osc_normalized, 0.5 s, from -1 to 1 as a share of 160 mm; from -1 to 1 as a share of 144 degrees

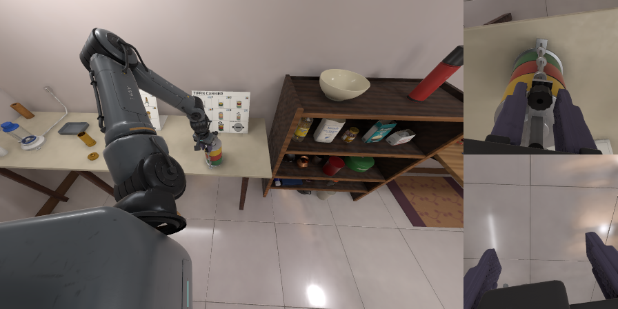R 573 -254 887, 0 0 -100, 0 -100 0, 94. L 133 648 978, 5 11 -99, -86 51 1, 31. Base. Head 80 52. Camera 173 74 1639, 11 61 -79, 98 -17 0

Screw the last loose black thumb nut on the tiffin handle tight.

[0.000, 0.000, 0.000, 0.000, 0.000, 0.000, -1.00, 0.004, 0.001, -0.001, -0.002, -0.004, 0.036, 0.71, 0.000, 0.000, 0.000, 0.000, 0.000]
